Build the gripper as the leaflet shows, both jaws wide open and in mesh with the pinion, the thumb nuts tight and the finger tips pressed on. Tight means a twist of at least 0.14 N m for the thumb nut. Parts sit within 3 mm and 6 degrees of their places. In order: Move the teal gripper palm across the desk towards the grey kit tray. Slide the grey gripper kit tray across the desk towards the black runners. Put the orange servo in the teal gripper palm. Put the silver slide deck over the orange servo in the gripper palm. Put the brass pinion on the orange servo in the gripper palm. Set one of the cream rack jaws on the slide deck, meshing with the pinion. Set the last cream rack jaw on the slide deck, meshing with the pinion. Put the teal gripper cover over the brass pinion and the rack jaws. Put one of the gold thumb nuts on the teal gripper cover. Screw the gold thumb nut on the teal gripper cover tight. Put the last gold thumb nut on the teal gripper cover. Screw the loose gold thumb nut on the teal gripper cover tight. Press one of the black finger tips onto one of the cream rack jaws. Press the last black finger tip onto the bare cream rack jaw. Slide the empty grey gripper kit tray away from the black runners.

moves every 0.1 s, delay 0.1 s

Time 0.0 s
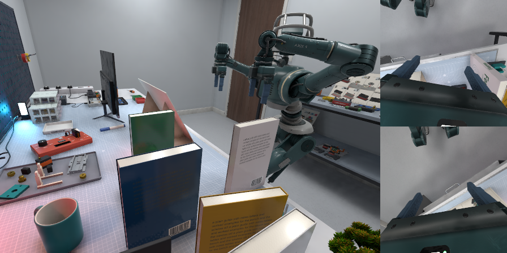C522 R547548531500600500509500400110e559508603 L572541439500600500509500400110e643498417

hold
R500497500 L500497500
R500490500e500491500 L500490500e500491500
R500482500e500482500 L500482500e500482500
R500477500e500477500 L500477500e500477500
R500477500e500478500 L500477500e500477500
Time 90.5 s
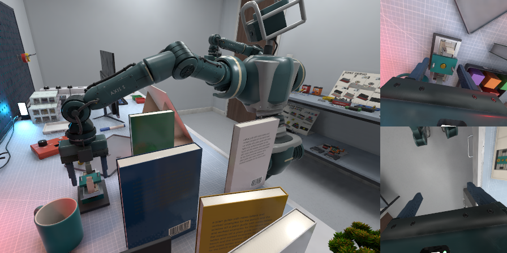C522 R539535563500600500414500450110e610496582 L434590365500600500587500548065e496504395

L500494500
L500483499
L500471499500499500500
L498462501
L491463511500497500500
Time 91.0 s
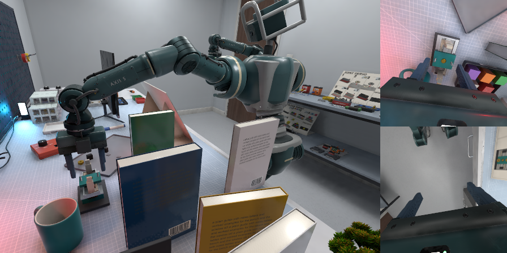C522 R539535563500600500414500450110e610496582 L434581364500600500587500549065e497500395

L481474526500494499500e488487515
L472489538501492499500e479495519
L468502543501491499500e477504520
L468510543501491500500e475510519
L469516543501492500500
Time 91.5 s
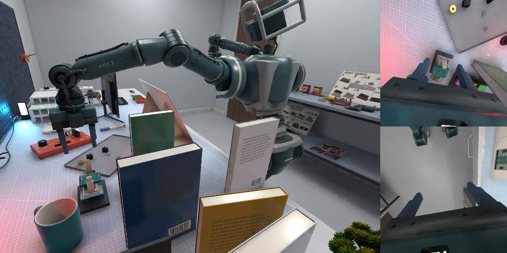C522 R539535563500600500414500450110e610496582 L421573381501600501580499560065e490496403

L471521541500492501500
L474525539499492501500
L478529535499492501500
L480534531500492501500
L485533522500493501500
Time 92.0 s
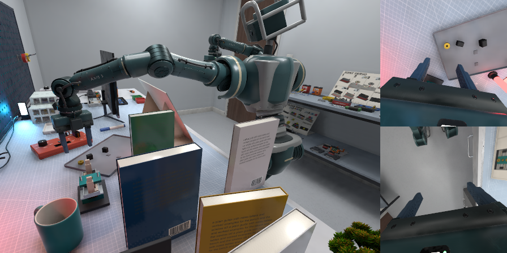C522 R539535563500600500414500450110e610496582 L406586401500600500570500571065e478506412

L491527512500495500500
L496517504
L499508501
hold
hold
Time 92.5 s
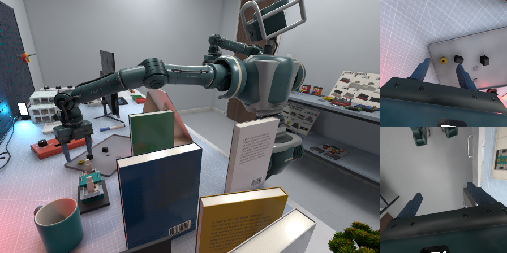C522 R539535563500600500414500450110e610496582 L403596406500600500566500575065e473516417

hold
hold
L500500499500500500461
hold
L500500500
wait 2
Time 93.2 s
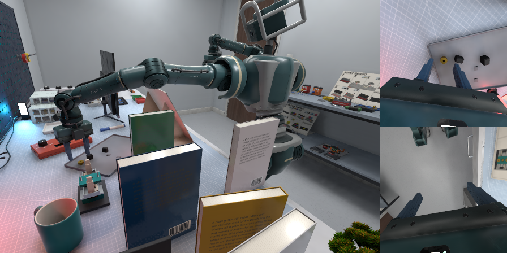C522 R539535563500600500414500450110e610496582 L403596405500600500566500575044e473516417

hold
hold
hold
L500504500
L501511500
L501516500
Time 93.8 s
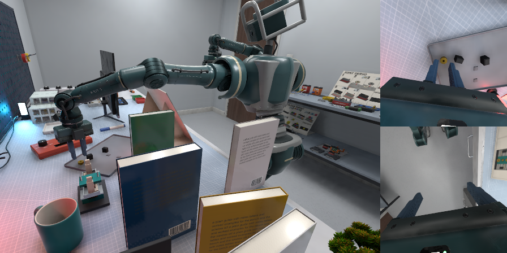C522 R539535563500600500414500450110e610496582 L403596405500600500566500575026e473516417

L499516500
L499512499
hold
L500501500500500501500
hold
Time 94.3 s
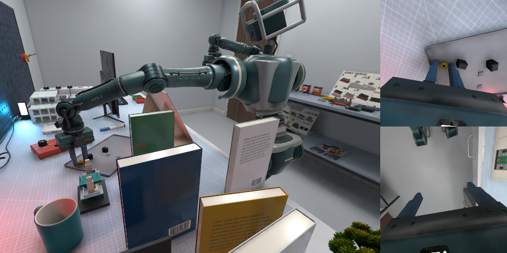C522 R539535563500600500414500450110e610496582 L403603405500600500566500575026e471520419

hold
hold
L500500500500500500474
hold
hold
